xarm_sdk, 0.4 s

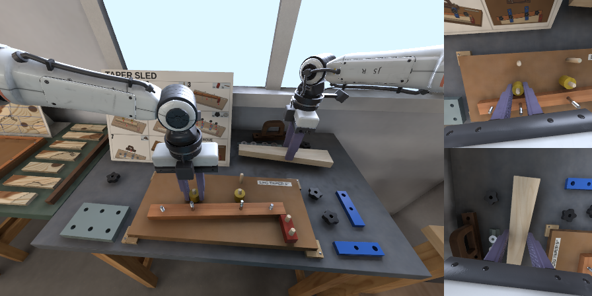R 570 -205 54, 0 0 -100, -99 12 0, 46. L 400 85 44, 0 0 -100, 6 -100 0, 26. Base. Camera 154 3 440, 74 3 -67, 3 -100 0
right.set_servo_cartesian([569.7, -205.1, 53.8, -180.0, 0.0, -96.8])
right.set_gripper_position(308)
left.set_servo_cartesian([399.6, 84.8, 43.6, -179.8, 0.0, 3.2])
left.set_gripper_position(175)
base.move(0.0, 0.0, 0.0)

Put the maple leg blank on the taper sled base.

right.set_servo_cartesian([569.5, -205.1, 55.2, -179.9, 0.0, -96.8])
right.set_gripper_position(243)
left.set_servo_cartesian([399.4, 84.7, 40.9, -179.9, -0.3, 3.1])
left.set_gripper_position(268)
